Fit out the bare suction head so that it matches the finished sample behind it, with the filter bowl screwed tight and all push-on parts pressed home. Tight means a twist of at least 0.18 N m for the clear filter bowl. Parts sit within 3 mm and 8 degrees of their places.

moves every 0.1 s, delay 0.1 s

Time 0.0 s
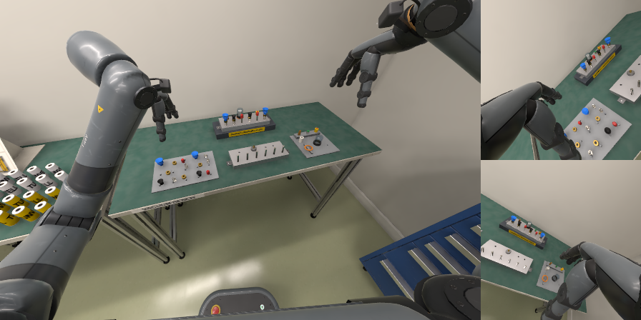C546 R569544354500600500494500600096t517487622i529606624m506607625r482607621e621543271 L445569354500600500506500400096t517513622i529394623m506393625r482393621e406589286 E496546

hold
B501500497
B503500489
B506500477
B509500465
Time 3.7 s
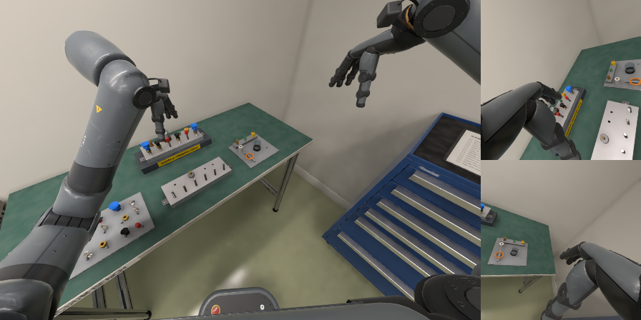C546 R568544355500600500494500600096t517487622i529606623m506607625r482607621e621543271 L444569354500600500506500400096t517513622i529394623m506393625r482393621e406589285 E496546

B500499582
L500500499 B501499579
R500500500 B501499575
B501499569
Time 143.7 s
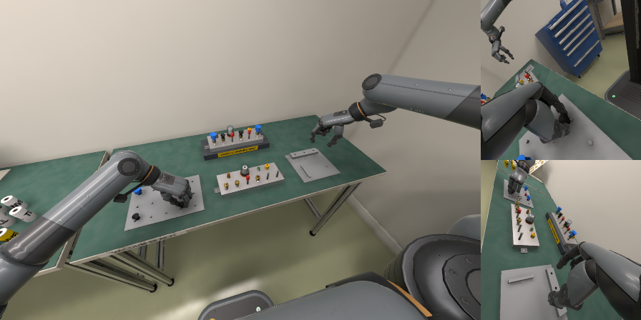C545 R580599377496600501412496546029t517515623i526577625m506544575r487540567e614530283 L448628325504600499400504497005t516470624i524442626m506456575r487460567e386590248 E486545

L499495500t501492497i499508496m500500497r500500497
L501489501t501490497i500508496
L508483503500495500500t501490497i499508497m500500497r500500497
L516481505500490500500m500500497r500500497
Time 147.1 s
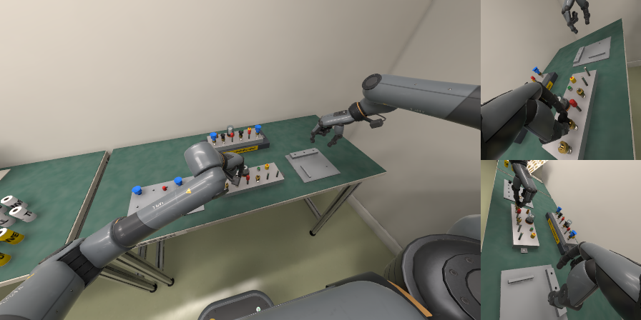C545 R580599377496600501412496546029t517515623i526577625m506544575r487540567e614530283 L496616344507600506453508412003t516468623i524444625m506455563r486457556e412600271 E486545

hold
hold
L500500500t504487497i499513495r500500501
L500503500t504482494i498518492
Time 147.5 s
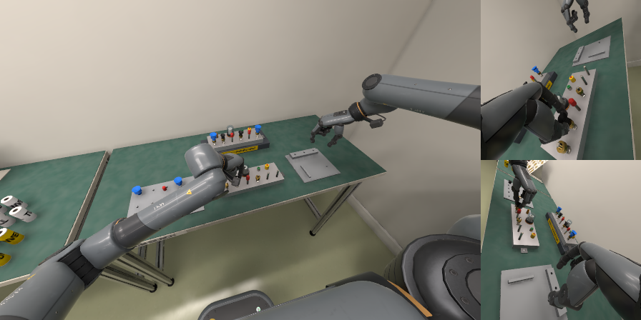C545 R580599377496600501412496546029t517515623i526577625m506544575r487540567e614530283 L496616344507600506453508412002t516468623i524444625m506455563r486457556e412600270 E486545

L500505500
L500505500t504482494
L499506500r500500499
L499508500
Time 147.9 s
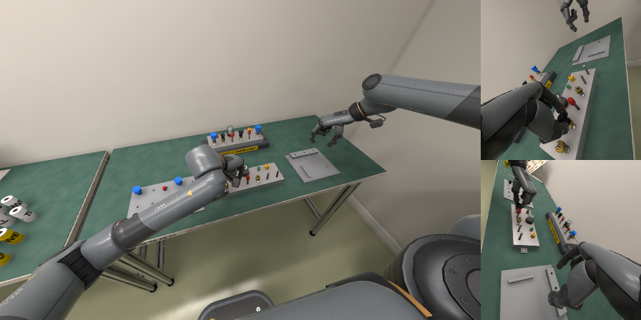C545 R580599377496600501412496546029t517515623i526577625m506544575r487540567e614530284 L496617345507600506453508412001t516467623i524444624m506455563r486457557e412601270 E486545

L499508500
L499506500
L499503501
L499500501
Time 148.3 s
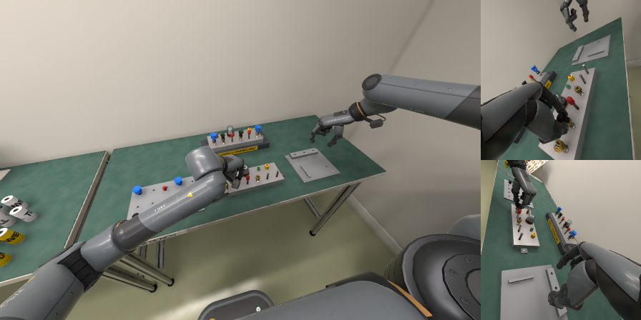C545 R580599377496600501412496546029t517515623i526577625m506544575r487540567e614530284 L496618345507600506453509412000t515467622i524444624m506455563r486457556e412601270 E486545

L499499500
hold
hold
hold
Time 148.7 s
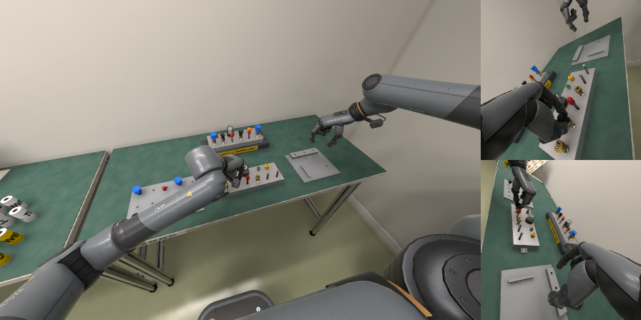C545 R580599377496600501412496546029t517515623i526577625m506544575r487540567e614530283 L496618344507600506453508412001t515467622i524444624m506455563r486457556e412601270 E486545

L499500501500498500500t503489497i499511495
L499500501500496500500t501498500i500502500
Lt500501500i500499500
Lt500501500i500498500
L500500500500499500500t500502499i500498499
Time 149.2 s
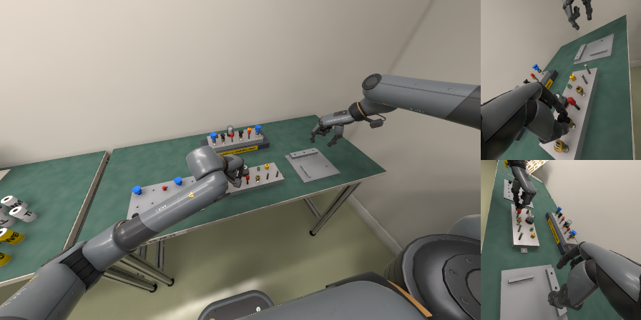C545 R580599377496600501412496546029t517515623i526577625m506544575r487540567e614530284 L496617345507600506456508410003t515469623i524443625m506455563r486457556e412601270 E486545

Lt500502500i500498500
L500498500t501508500i501490500m500501503r500501503
L498494500t501513501i501485501m500500506r500502506
L488487501t501514501i501484501m500500506r500502507
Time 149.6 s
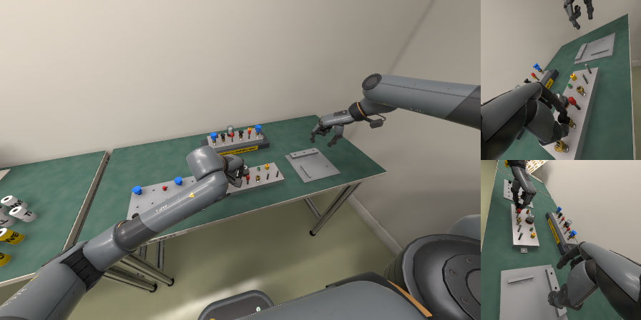C545 R580599377496600501412496547029t517515623i526577625m506544575r487540567e614530283 L496617345507600506457508410011t515473623i525437625m506456565r487458557e412601270 E486545

L475483502t501509500i501490500m500500506r500502506
L459489504499499501500t501504500m500500505r500501505
L448498505m500501505
L444504506498498501500i500499500
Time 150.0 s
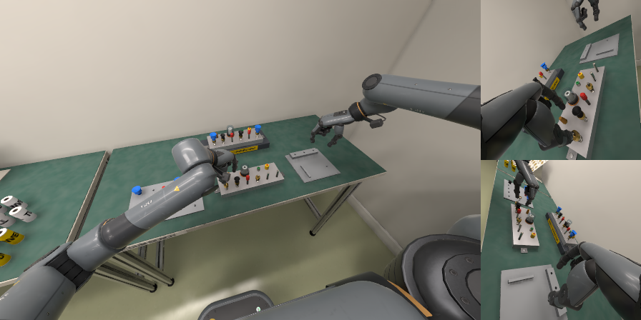C545 R580599377496600501412496546029t517515623i526577625m506544575r487540567e614530283 L483612346506600506458508410028t517484623i526424625m506456572r487460565e403598265 E486545

L445505506
L446506506499499501500
L446507505499499501500
L446507505499498502500
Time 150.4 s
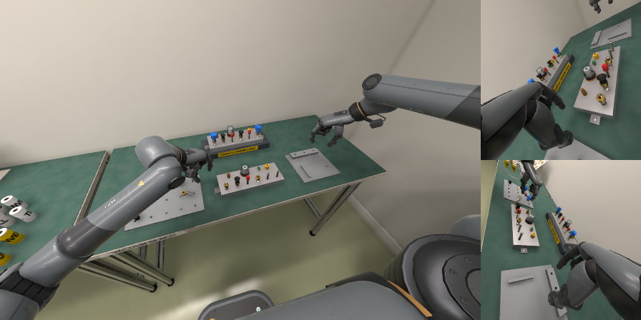C545 R580599377496600501412496546029t517515623i526577625m506544575r487540567e614530283 L459614348505600504459506409028t517484623i526423625m506456575r487460566e393595255 E486545

L449508504
L459511503499499501500
L471513502
L486508502
